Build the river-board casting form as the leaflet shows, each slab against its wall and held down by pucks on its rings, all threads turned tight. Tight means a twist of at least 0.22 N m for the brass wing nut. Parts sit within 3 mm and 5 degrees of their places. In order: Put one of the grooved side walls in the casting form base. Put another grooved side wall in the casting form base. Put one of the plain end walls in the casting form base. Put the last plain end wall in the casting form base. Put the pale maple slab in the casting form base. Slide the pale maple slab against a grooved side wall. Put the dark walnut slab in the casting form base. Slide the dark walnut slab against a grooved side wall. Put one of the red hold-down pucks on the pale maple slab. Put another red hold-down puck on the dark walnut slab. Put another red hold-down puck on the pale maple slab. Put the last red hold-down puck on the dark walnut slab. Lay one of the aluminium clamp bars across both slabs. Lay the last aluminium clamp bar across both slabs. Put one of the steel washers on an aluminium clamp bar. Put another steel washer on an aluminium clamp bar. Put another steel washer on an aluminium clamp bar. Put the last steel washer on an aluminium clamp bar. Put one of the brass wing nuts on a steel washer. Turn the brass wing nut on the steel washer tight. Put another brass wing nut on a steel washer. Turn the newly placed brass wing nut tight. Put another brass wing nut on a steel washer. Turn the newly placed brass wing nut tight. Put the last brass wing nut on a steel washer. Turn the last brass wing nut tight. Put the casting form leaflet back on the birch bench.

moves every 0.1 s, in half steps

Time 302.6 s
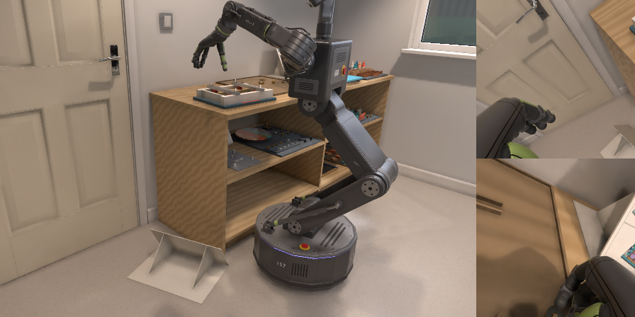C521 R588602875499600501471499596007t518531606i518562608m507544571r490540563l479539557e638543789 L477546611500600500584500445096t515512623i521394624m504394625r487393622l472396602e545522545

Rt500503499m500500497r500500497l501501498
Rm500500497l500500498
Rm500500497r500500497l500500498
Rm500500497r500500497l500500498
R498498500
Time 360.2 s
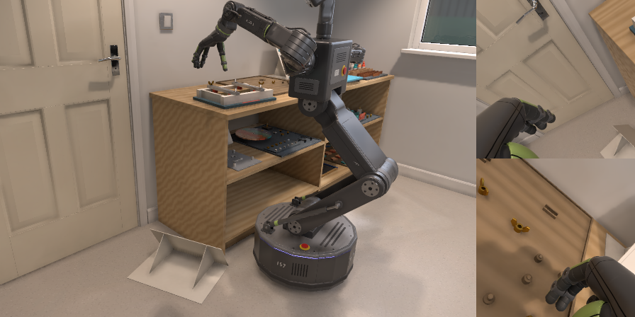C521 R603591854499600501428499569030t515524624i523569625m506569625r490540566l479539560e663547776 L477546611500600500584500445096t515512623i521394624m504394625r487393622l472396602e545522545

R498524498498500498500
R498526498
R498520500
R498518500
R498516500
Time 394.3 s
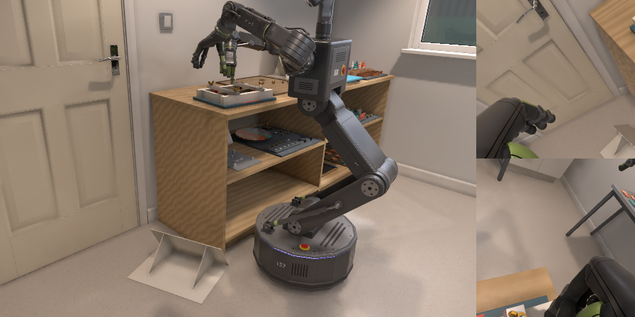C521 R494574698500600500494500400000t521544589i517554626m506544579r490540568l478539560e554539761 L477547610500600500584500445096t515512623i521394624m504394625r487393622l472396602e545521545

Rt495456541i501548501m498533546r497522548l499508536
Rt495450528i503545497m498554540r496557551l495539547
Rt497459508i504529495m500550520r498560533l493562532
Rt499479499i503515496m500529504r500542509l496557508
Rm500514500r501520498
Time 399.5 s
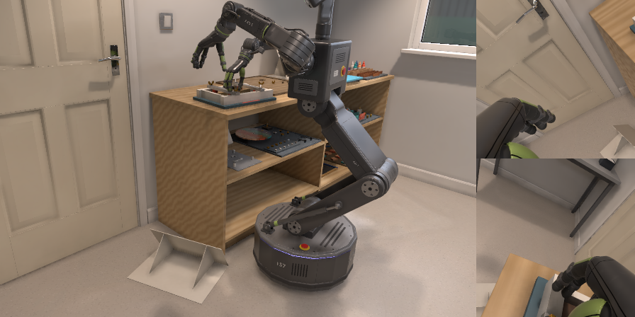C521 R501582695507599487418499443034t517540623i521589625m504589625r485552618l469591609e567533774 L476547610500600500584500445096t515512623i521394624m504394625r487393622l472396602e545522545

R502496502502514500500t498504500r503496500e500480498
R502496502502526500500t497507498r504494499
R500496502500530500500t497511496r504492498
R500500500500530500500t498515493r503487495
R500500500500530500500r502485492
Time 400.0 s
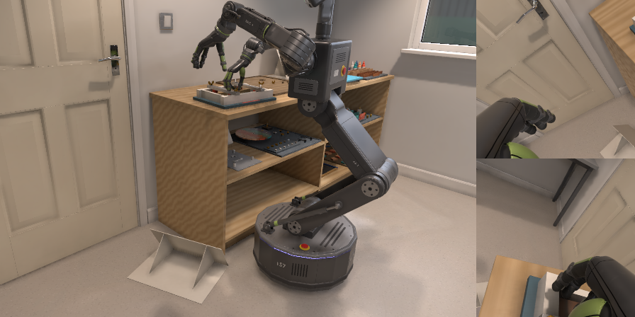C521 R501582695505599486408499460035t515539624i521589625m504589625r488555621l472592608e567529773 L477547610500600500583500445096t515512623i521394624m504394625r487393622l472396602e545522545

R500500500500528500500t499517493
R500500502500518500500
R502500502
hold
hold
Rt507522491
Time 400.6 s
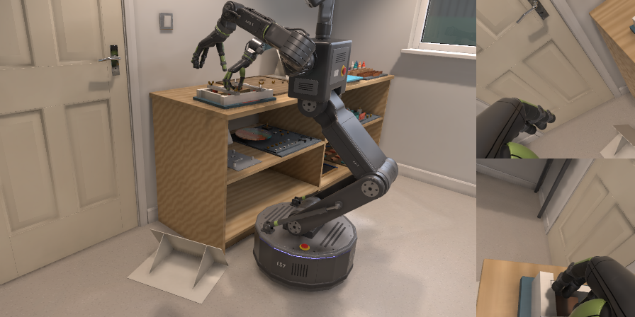C521 R500582695503599486404499471036t514538624i521589625m504589625r488556621l472592608e566527772 L477547610500600500584500445096t515512623i521394624m504394625r487393622l472396602e545522545

Rt508523490
Rt508523490
hold
Rt505521490
Rt504521490
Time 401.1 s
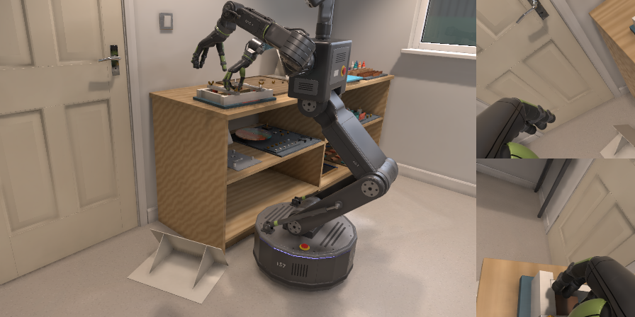C521 R500582695503599486404499471035t517539624i521589625m504589625r488555621l472592608e566527772 L477547610500600500583500445096t515512623i521394624m504394625r487393622l472396602e545522545

Rt503521490
hold
hold
R502498500500496500500t502511496r501492497
R502498500500492500500t501500500r500499500
R504496500498490500500t500498500i500502500m500502500r500502500l500502499
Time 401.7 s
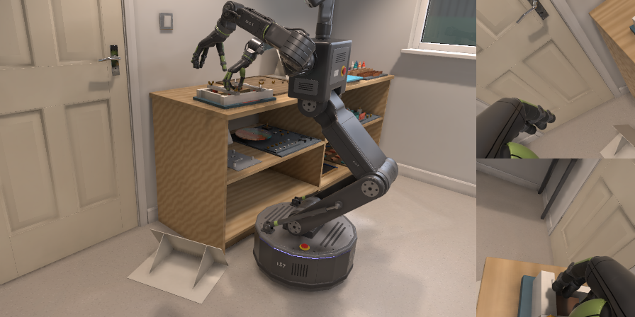C521 R500582695503599486405499468035t516539624i521589625m504589625r488555621l472592608e566528772 L477547610500600500584500445096t515512623i521394624m504394625r487393622l472396602e545522545

R504496502498488500500t500496500i500505500m500505500r500505500l500504498
R504492502500490500500i500502500m500502500l500502499
R502488502500492500500t500495500i500497500m500498500r500504500l500499500
R502480502t500483501i500493500m500493500r500511500l499498501
R502474502500498500500t499480501i500492500m500491500r500516501l500495500e500480496
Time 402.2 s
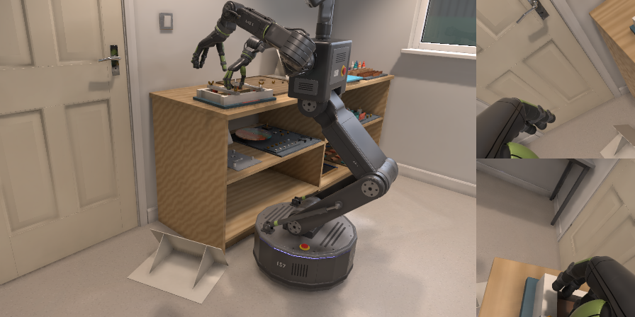C521 R501579695505599486408499460043t516532624i521589626m504590625r488563621l473588609e567528773 L477547610500600500584500445096t515512623i521394624m504394625r487393622l472396602e545522545

R502470502i500491500m500490500l500493500
R500470502t499491500i500493500r499511500l500495500
R502480502l500498500
hold
hold
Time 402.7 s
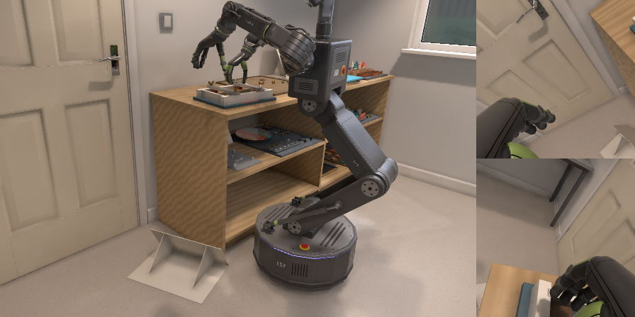C521 R501574695505599487409499459050t515515625i521580626m504580625r487580621l473582610e568524773 L477547610500600500584500445096t515512623i521394624m504394625r487393622l472396602e545522545

hold
Rt500499500i500501500
Rt500493501i501508501m500504501r500494499l500498500
Rt500484501i502517501m501513501r501474487l502483497
Rt500477499i502519500m502521501r502463468l506463483
Rt501480497i502517497m502522499r502468453l506460462
Ri501511498r501486461l503475457
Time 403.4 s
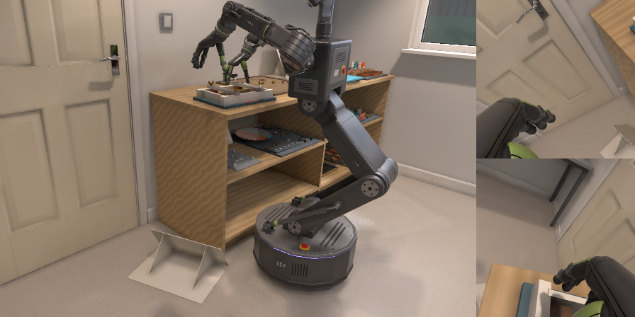C521 R501574695505599486409499459096t515491624i523602625m506602626r489540582l478540583e568524773 L477547610500600500584500445096t515512623i521394624m504394625r487393622l472396602e545522545

Rr501497477l501493470
Rl500501487
Rr500501497l501500495
Rr500500498l501500496
Rl501500498
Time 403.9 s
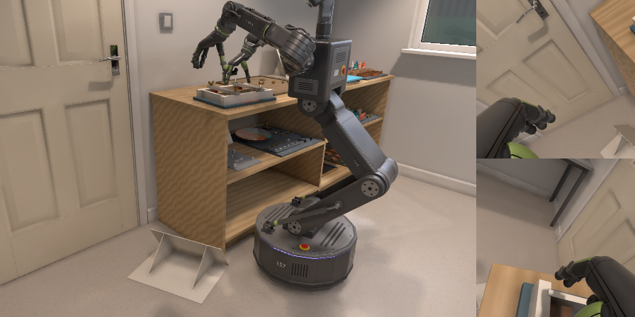C521 R501574695505599486409499459096t516488623i523606624m506606625r490540566l479539560e568524773 L477547610500600500584500445096t515512623i521394624m504394625r487393622l472396602e545522545

Rl500500499
hold
R502498502t499508501i500494501m500495500
R506496521500508500500t499518501i500483501m500488500
R513494544500516500500t500517501m500487500
R521492569502524500500t500515500i500487500m500488500
R525490587502530500500t500514500i500487500m500488500
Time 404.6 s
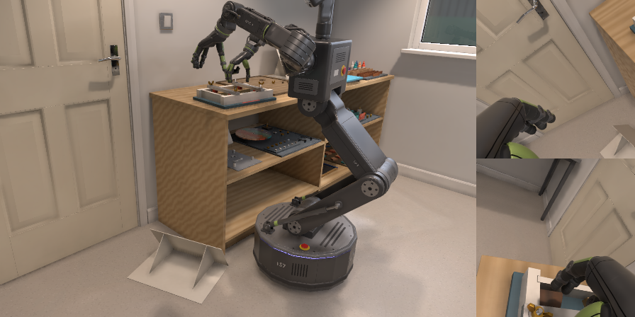C521 R503573704503599486405499470070t515506624i523589625m506593625r490540566l479539560e574523777 L477547610500600500584500445096t515512623i521394624m504394625r487393622l472396602e545522545

R528492598504532500500t500513500i500487500m500488500e569490536
R530494598504534500500t500513500i500488500m500488500e571490532
R528496598502534500500t500510500i500489500m500488500e573496530
R528496598502534500500t500503500i500496500m500488500
R527498600504534498500t500501500i500496500m500495500
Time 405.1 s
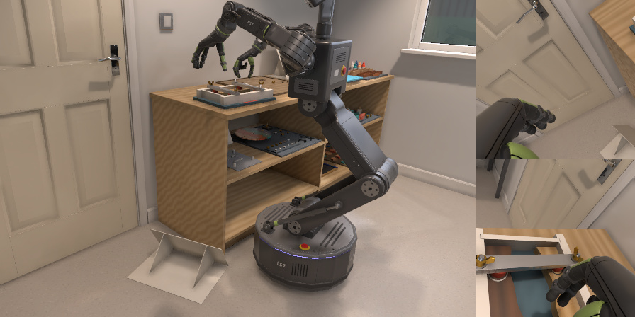C521 R510572731498599488400499502035t515523624i523571625m506574625r490540566l479539560e594523787 L477547610500600500584500445096t515512623i521394624m504394625r487393622l472396602e545522545

R528500598504534498500t500501500i500498500m500496500
R528502598502534498500i500498500m500499500
R528504598502534498500t501514497i500493499m500493498r500501498l500501498
R525506599504536498500t500502500i500499500m500499500r500501500l500500499e553504508
R525506599504534498500t501512498i500494499m500494499r500500498l501500498e550504505
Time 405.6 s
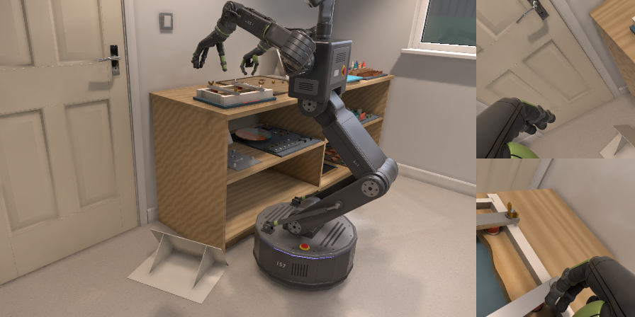C521 R518573758496600492406499534022t515530623i523566625m506567624r490541565l478539559e611525790 L477547610500600500583500445096t515512623i521394624m504394625r487393622l472396602e545522545

R525508599504534498500t500494502i500503501m500502501r500500501l501500501e544512505
R528510598502534498500t500495501e540512502
R528512598502536498500e534512502
R526512597504534498500e530512501
R526514597502534498500e524510501
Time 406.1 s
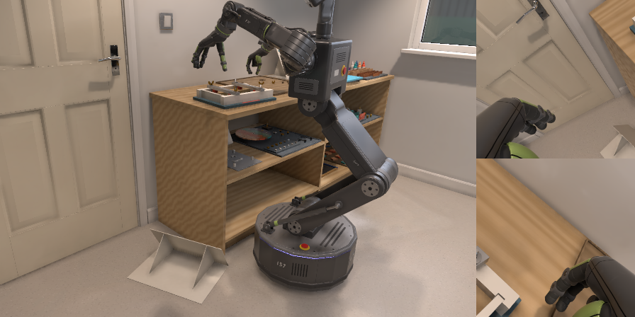C521 R525576785495600495422499563029t515525624i523569626m506569625r490541566l479539560e621528791 L477546610500600500584500445096t515512623i521394624m504394625r487393622l472396602e545522545

R526516597502534498500e516510500
R526516597502534498500e512506499
R526516597502534498500
R524516595504534498500
R524520595502534496500
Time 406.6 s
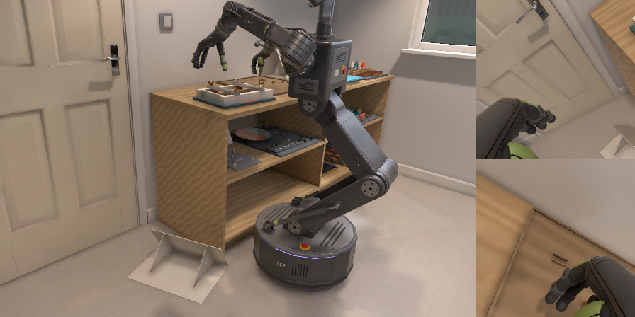C521 R532580812496600498446499584030t515524624i523569626m506569625r490541566l479539560e624531791 L477546610500600500584500445096t515512623i521394624m504394625r487393622l472396602e545522545

R524520595502534496500
R524520595502534498500
R524522591502532498500e478498502
R521520585502530498500e474498501
R517518566502524498500
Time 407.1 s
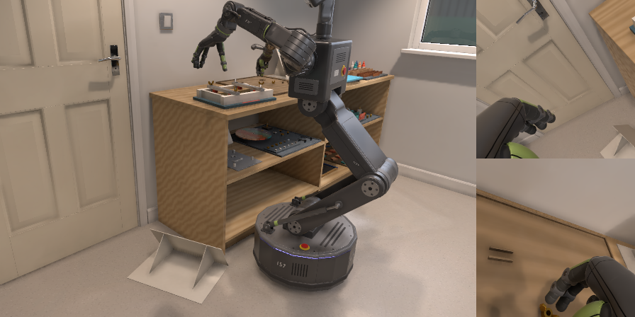C521 R539586838498600500475500597030t515524624i523569626m506569625r490541566l479539560e619532791 L477546611500600500584500445096t515512623i521394624m504394625r487393622l472396602e545522545

R511522545502516498500
R505522525502508500500
R503518510
R502510502
hold
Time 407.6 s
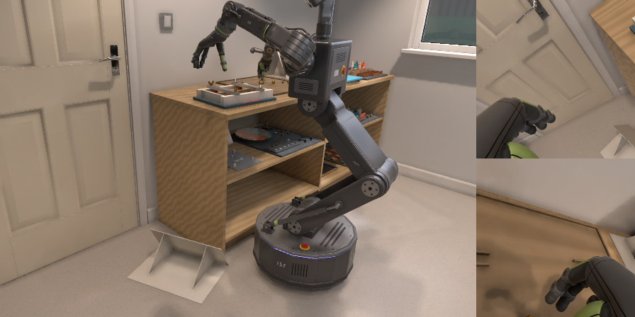C521 R540592845499600500482500598030t515524624i523569626m506569625r490541566l479539560e617534792 L477546611500600500584500445096t515512623i521394624m504394625r487393622l472396602e545522545

hold
hold
R500498500500502500500
R500500500
R500510498
R500520498
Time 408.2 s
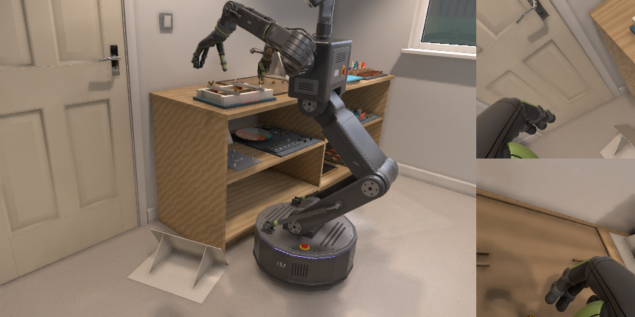C521 R540593844499600500483499599030t515524624i523569626m506569625r490541566l479539560e616535792 L477546611500600500584500445096t515512623i521394624m504394625r487393622l472396602e545522545

R500524500
R500520500
R500516500
R500516498
R500516498
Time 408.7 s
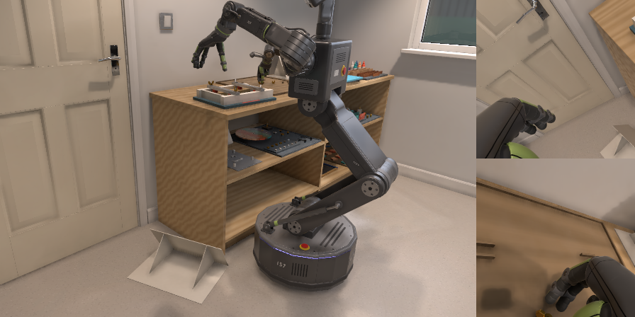C521 R540598844499600500483499599030t515524624i523569626m506569625r490541566l479539560e616537792 L477546611500600500584500445096t515512623i521394624m504394625r487393622l472396602e545522545

R500514500
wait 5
R500500500
Ri501501499
hold
hold
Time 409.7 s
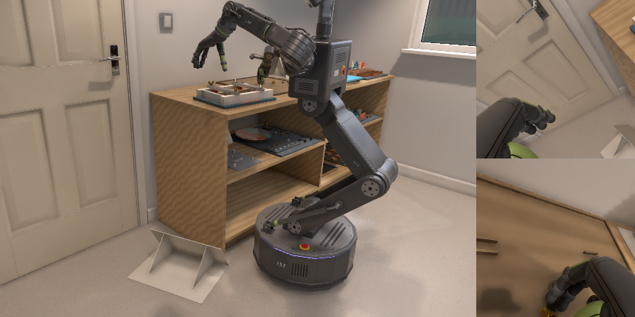C521 R540600844499600500483499599030t515524624i524570625m506569625r490541566l479539560e615537792 L477546611500600500584500445096t515512623i521394624m504394625r487393622l472396602e545522545

hold
Rt500504500i499497500m500496500
Ri499497501
Rt500504500m500495500
R500500500t500504500i500497500m500495500
Rt500504500i500495500m500495500
Ri500495500m500495500
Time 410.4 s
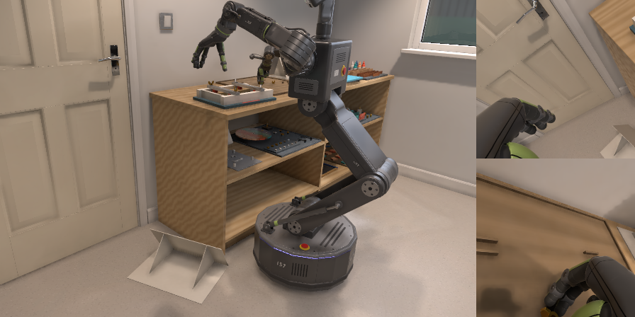C521 R540600844499600500483499599021t515529624i523566625m506563625r490541566l479539560e615537792 L477546611500600500584500445096t515512623i521394624m504394625r487393622l472396602e545522545

Rt500504500i500495500m500495500
R500500500t500504500i500495500m500495500
Rt500504500i500494500m500495500
Rt499500500i500495500m501500500
Rt500499500i500494500
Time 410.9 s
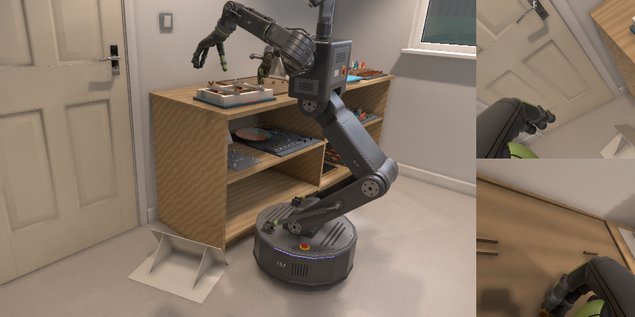C521 R540600844499600500483499599011t515532625i524557626m506557626r490541566l479539560e615537792 L477546610500600500584500445096t515512623i521394624m504394625r487393622l472396602e545522545

Ri500494500
Ri500494500
Rt500506499i500499499m499497499
Rt501511497i499498498m499495498r500500497l500500498
Rt501514496i499497497m499493497
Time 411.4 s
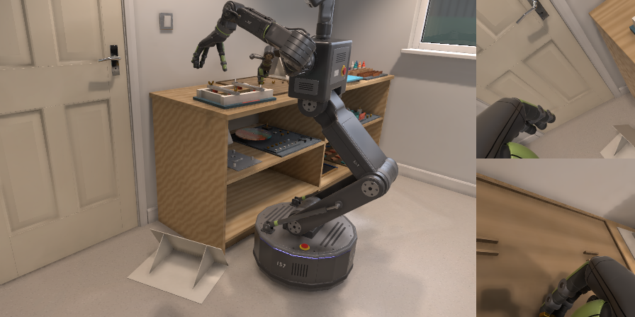C521 R540600844499600500483499599008t515532625i524553625m506557625r490541566l479539559e615537792 L477546610500600500584500445096t515512623i521394624m504394625r487393622l472396602e545522545

Ri499496498r500500497l501500497
Ri499495498m500493497r500500497l501500497
Rr500500497
Rr500500497l500500498
Rt500511497r500500497l500500498
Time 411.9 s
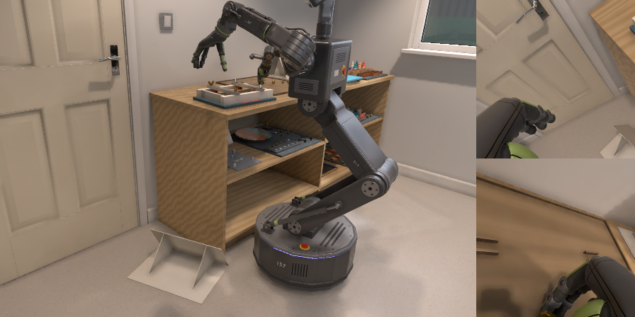C521 R540600844499600500483499599006t515534624i524552625m507557625r490540560l479539555e615537792 L477546610500600500584500445096t515512623i521394624m504394625r487393622l472396602e545522545

hold
R500492500r500501497l500501498
R500480500
R500462498
R497448494i499497499r500501498l500501499e504478498
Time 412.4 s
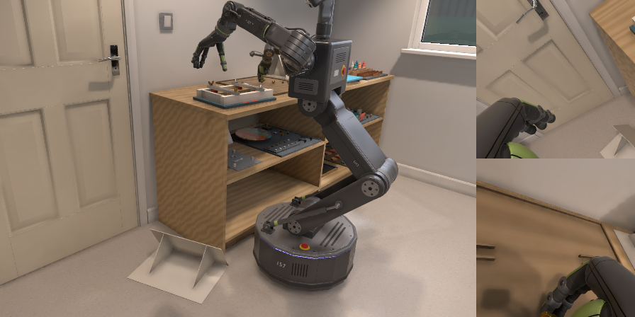C521 R540595844499600500483499599006t515534624i524552625m507557625r490541557l479540552e616536792 L477546611500600500584500445096t515512623i521394624m504394625r487393622l472396602e545522545

R484446466500498500500e500474498
R469454436500494500500e492480499
R459462419500494498500m499492497r499502499l500501499e484484498
R455464413498494500500e476482497
R455466413498494500500e474478495
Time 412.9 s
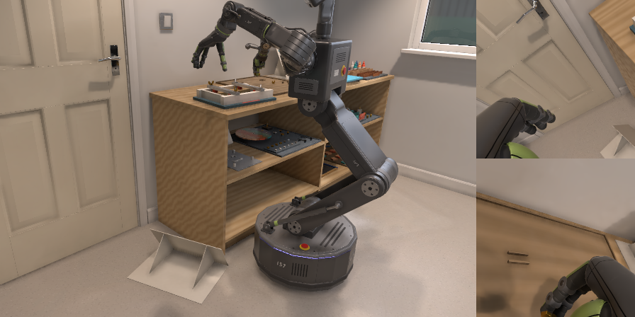C521 R530584825499600500478500598006t515534624i524553625m506557626r490543556l478542551e614530791 L477547610500600500584500445096t515512623i521394624m504394625r487393622l472396602e545522545

R455468413500494500500
R453468412500492500500
R453470412
R453474412498494500500
R451476412498492500500e447478486
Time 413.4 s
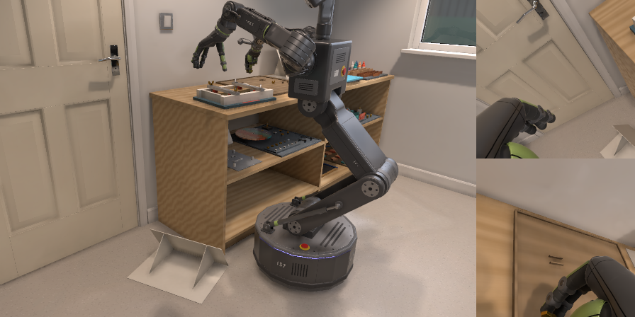C521 R517576800499600500472500596006t515534624i524553625m506557626r490543556l478542551e603526789 L477547610500600500584500445096t515512623i521394624m504394625r487393622l472396602e545522545

R453478410500492500500e442474482
R453480410500494500500e438476477
R453484410500494500500
R456488409498494500500
R457494411498492500500
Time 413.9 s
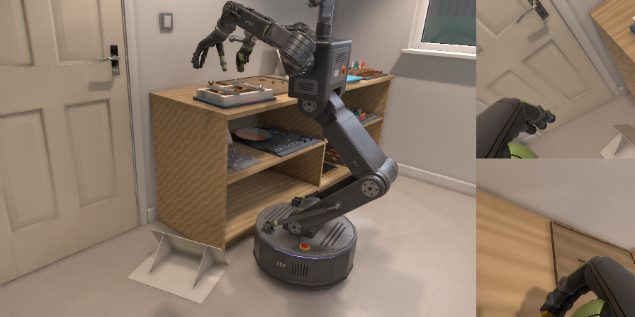C521 R504572775499600500467500594006t515534624i524553625m506557626r490543556l478542551e586521783 L477547610500600500584500445096t515512623i521394624m504394625r487393622l472396602e545522545

R461496419500492500500
R470506438500494500500e455494473
R482518462
R494522483
R498520496t499511497i499497499m499492496
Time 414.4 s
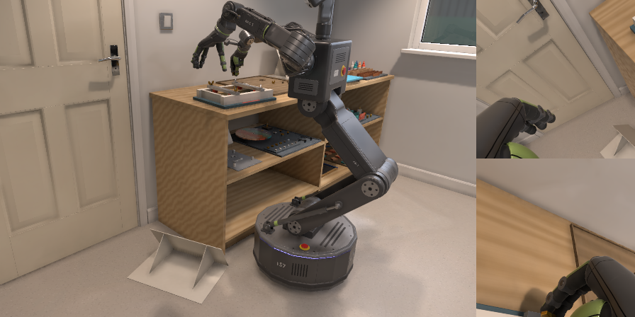C521 R498575762499600500463500593006t515534624i524553625m506557626r490543556l478542551e575521777 L477547610500600500584500445096t515512623i521394624m504394625r487393622l472396602e545522545

R502512500
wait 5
R502498502
hold
R502498502
hold
hold
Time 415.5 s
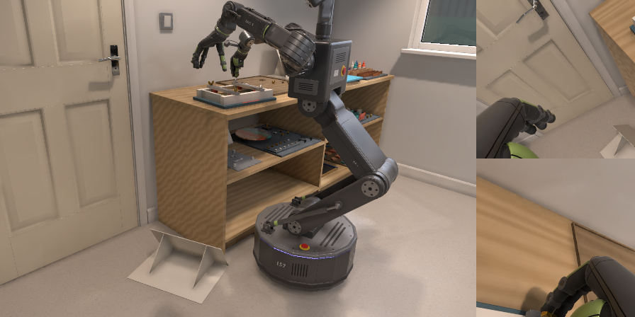C521 R498577762499600500463500593006t515534624i523553625m505557625r490543556l478542551e575522777 L477547610500600500584500445096t515512623i521394624m504394625r487393622l472396602e545522545

R502500502500502496500
R500502502503506492500
R498504502503506492500t499511496i500498499m500491495
R498504502503506492500
R500504502503506494500
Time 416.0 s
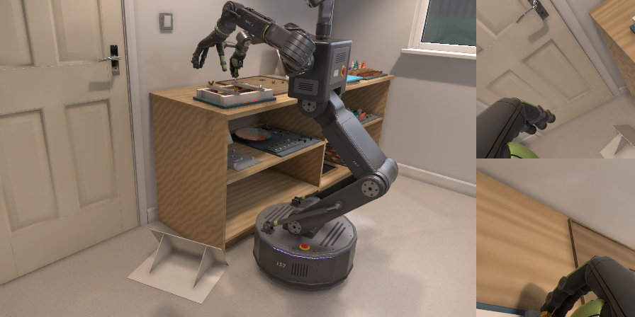C521 R498578763505600501467500594006t515533624i524553625m506557625r490543556l478542551e571522775 L477547610500600500584500445096t515512623i521394624m504394625r487393622l472396602e545522545

R500504502500502496500
R502502502500500498500
hold
hold
R502496500498500504500
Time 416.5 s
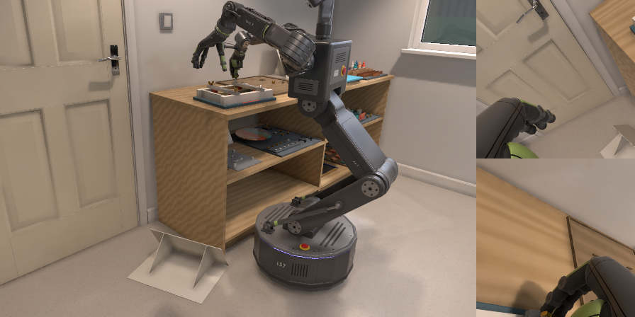C521 R497578763506600502468500595006t515533624i524553625m506557625r490543556l478542551e570522774 L477547610500600500584500445096t515512623i521394624m504394625r487393622l472396602e545522545

R502494500495500506500
R504498502495500506500
hold
R502500500
hold
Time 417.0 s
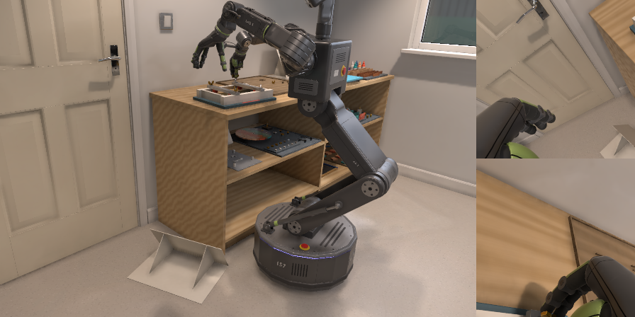C521 R498578763503600499468502595006t515533624i524553625m506557625r490543556l478542551e572522775 L477547610500600500583500445096t515512623i521394624m504394625r487393622l472396602e545522545

hold
hold
R502502502
R502504502498500502500
R502504502
R502502502
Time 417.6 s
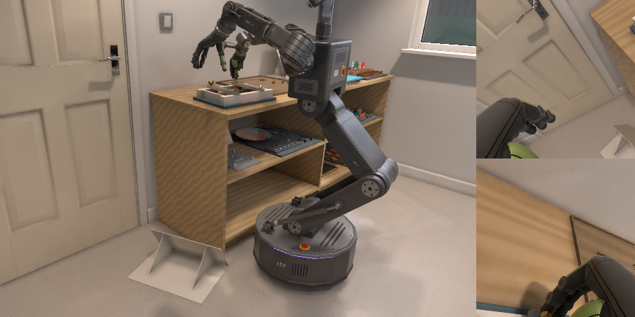C521 R497579763503600498468502595006t515533624i524553625m506557625r490543556l478542551e572523776 L477547610500600500584500445096t515512623i521394624m504394625r487393622l472396602e545522545

R502502502
R502504500
R502502500
hold
hold
R502502500t499522492i498493497m500487493r500499501l501499501
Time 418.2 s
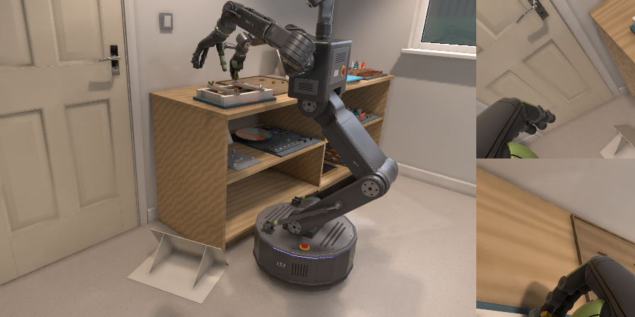C521 R498580763503600498468502595006t515533624i524553625m506557625r490543556l478542551e572523776 L477547610500600500584500445096t515512623i521394624m504394625r487393622l472396602e545522545

R502506500t502535483i497486494m499481489r500499502
R502508502t504541478i496483492m498478487r500500501
R500508502i496486493m497477486
Rt506541478r500501499l500501499
Rm498476485
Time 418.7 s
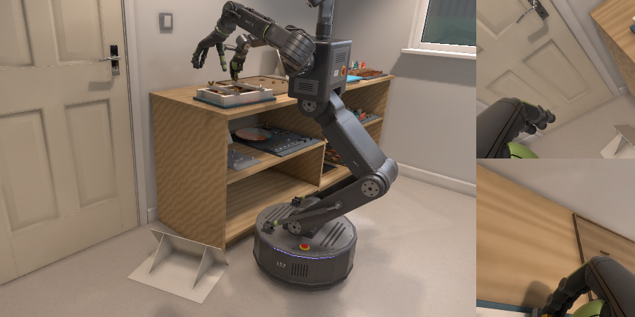C521 R497582763503600498468502595004t513535624i522550624m506557625r490543557l478541552e572525776 L477547610500600500584500445096t515512623i521394624m504394625r487393622l472396602e545522545

Rt506541477
hold
Rt504532486i498490496m499481490
Rt501512496i499497498m500493497
Rt500499500i500501500m500501500
Rt500497500i500503500m500503500
Rt500496500i500505500m500505500
Rt501490500i501516501m500513500r500498503l501498503
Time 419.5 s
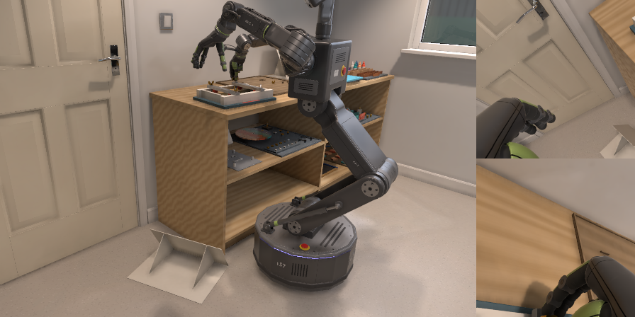C521 R497582763503600499468502595012t513530624i523554624m506561625r490543556l478542551e572525776 L477547610500600500583500445096t515512623i521394624m504394625r487393622l472396602e545522545

Rt502491500i500516501m500509500r500499503l500499503
Rt502496500m500505500r500498506l500499504
Rr500499503l500499502
Ri500501500r500500502l501498504
Rr500500502
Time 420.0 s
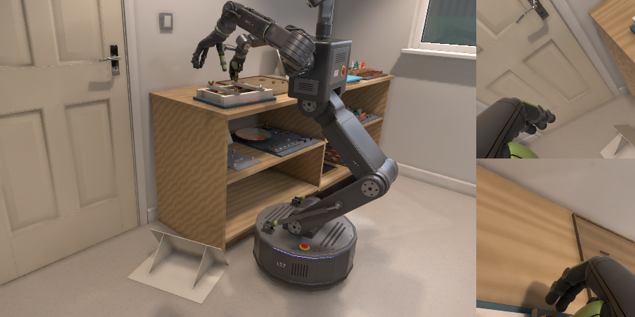C521 R497582763503600498468502595029t515524624i523568625m506568625r490541562l478539556e572525776 L477547610500600500583500445096t515512623i521394624m504394625r487393622l472396602e545522545

Rt500501500l501499503
Rr500500502
Rr500500502l500500502
Rr500500502
R502496500
R502478500r500499501
R502462500500496500500r500499501
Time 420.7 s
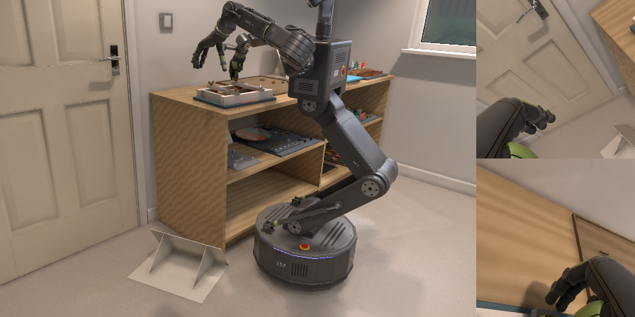C521 R497580763503600498468502595028t515525624i523568625m506568625r490541565l478539560e572524776 L477547610500600500584500445096t515512623i521394624m504394625r487393622l472396602e545522545

R504466500500482500500e517478506
R504484498500464500500e529486515
R504492498500452502500
R504496498498446502500
R504498496498444502500
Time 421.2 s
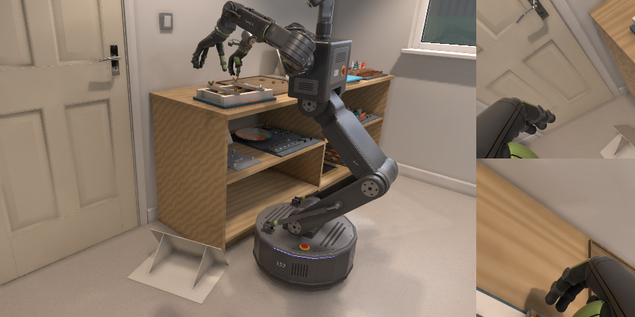C521 R498575762503600499438502578028t515525624i523568625m506568625r490540566l478539560e580522780 L477547610500600500584500445096t515512623i521394624m504394625r487393622l472396602e545522545

R502496496500444504500
R502494498500444504500e542508521
R504496498498444502500
R504496498498444502500
R504498498498444502500
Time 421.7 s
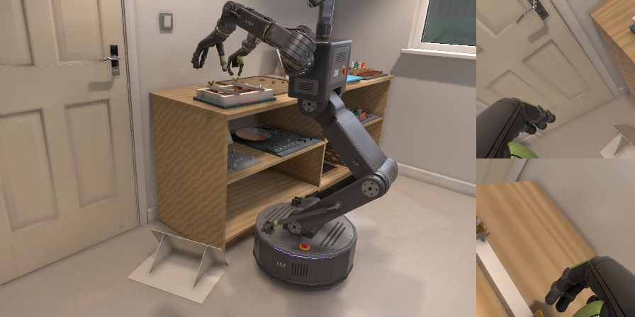C521 R498574761501600500406501535028t515525624i523568625m506568625r490540566l478539560e591525786 L477547610500600500583500445096t515512623i521394624m504394625r487393622l472396602e545522545

R502498500500444502500
R502496500500444502500
R502496498498444502500e511512505
R504496500498444502500
R504496500500444502500
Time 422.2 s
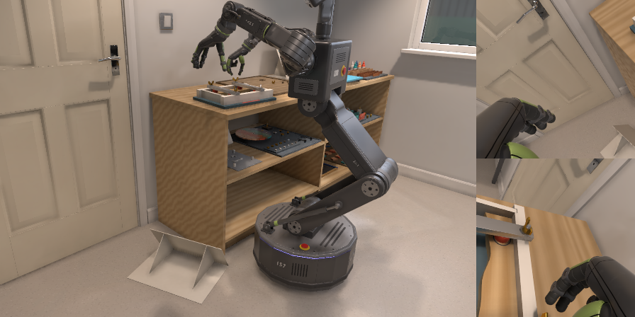C521 R498574761500600500401500489028t515525624i523568625m506568625r490540566l478539560e595530788 L477547610500600500584500445096t515512623i521394624m504394625r487393622l472396602e545522545

R502498498500444500500
R500498498500442500500
R500496498500442500500
R502496500500444500500
R502498498500444500500
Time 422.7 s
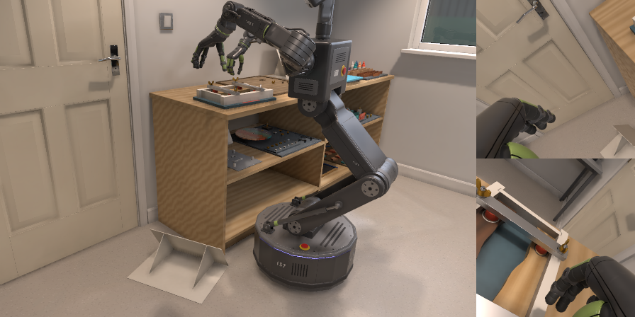C521 R498573760500600500424499436028t515525624i523568625m506568625r490540566l478539560e589536787 L477547610500600500584500445096t515512623i521394624m504394625r487393622l472396602e545522545

R502498498500446500500e462504484
R502496500500450500500
R502496500500460502500
R502498498500468500500
R502498500502476500500
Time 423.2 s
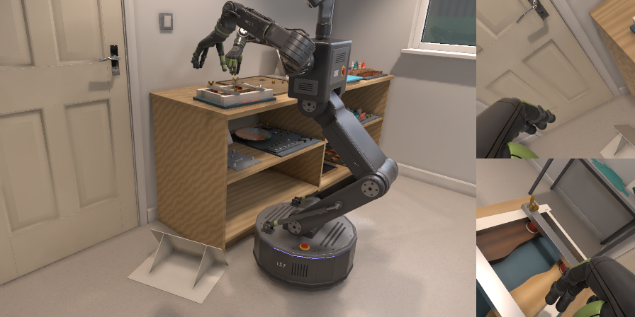C521 R499573760500600499457499410028t515525624i523568625m506568625r490540566l478539560e579537782 L476547610500600500584500445096t515512623i521394624m504394625r487393622l472396602e545522545

R502498500502486500500
R502498502500494500500
hold
hold
hold
Rt505502501i501505501m500501501
